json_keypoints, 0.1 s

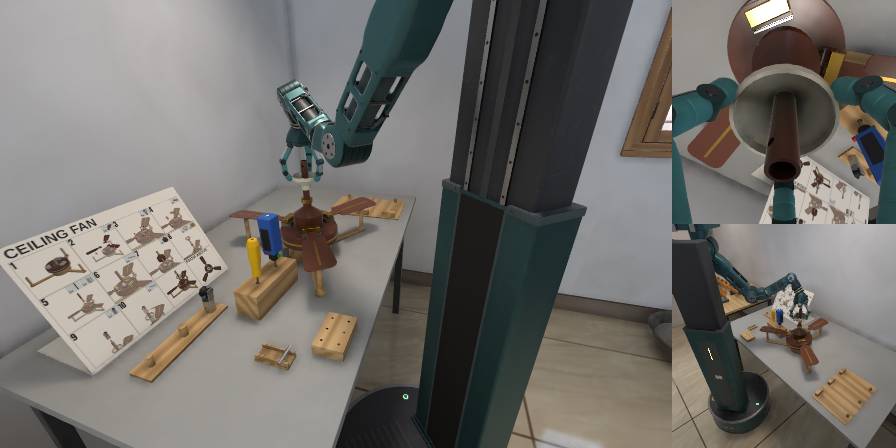R 145 -504 996, 0 -1 -100, 49 87 -1, 80, tips 0 -47 152, 42 24 153, -43 25 152. Base. Camera 371 418 1249, -30 -86 -41, -94 34 -3
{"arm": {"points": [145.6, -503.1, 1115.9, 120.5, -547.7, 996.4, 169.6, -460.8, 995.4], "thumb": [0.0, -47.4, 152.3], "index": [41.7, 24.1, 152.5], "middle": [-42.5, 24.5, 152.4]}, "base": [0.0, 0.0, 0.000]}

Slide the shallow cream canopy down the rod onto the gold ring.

{"arm": {"points": [144.5, -503.5, 1094.9, 123.0, -541.6, 975.4, 164.9, -467.3, 974.5], "thumb": [0.0, -39.2, 151.2], "index": [27.5, 21.0, 150.9], "middle": [-28.5, 17.5, 150.4]}, "base": [0.3, 0.0, 0.000]}
